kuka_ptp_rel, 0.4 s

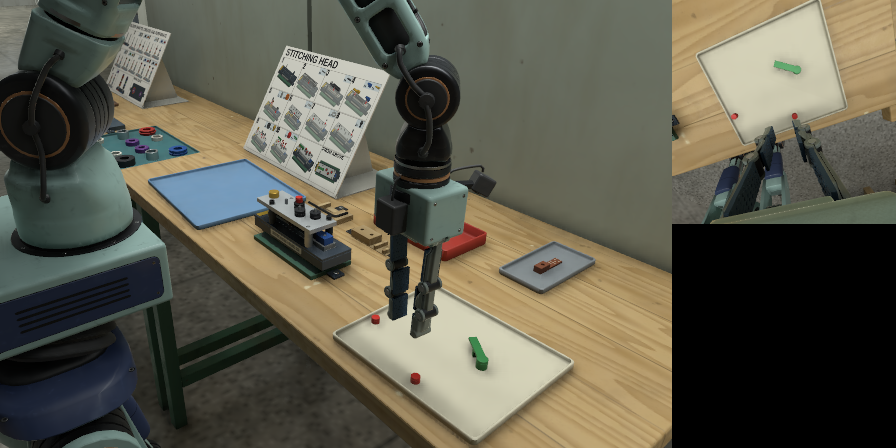R joints 35 27 -9 119 7 34 -44, 337 -278 100, 0 1 -100, -7 -100 -1, 33. Torso joints 431. Base. Camera -107 -693 522, 55 71 -45, 79 -61 1

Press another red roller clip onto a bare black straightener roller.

PTP_REL {A1 2.70, A2 6.49, A3 0.52, A4 -1.83, A5 1.87, A6 -4.62, A7 -1.11}
